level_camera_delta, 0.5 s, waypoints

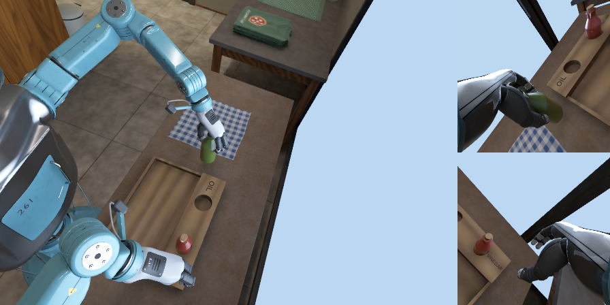R -42 615 94, 0 100 0, 98 0 -18, 62, tips 15 8 125, 21 85 125, 4 86 125. L 43 684 498, 0 100 0, -81 0 59, 48, tips 15 -12 124, 21 -76 125, 3 -75 125. Base. Camera 827, 13 82 56, 99 -15 0

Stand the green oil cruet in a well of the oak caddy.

R500500500500500500501t500500500i500500500m500500500 L495498351500500500485t502475496i499515497m501509498
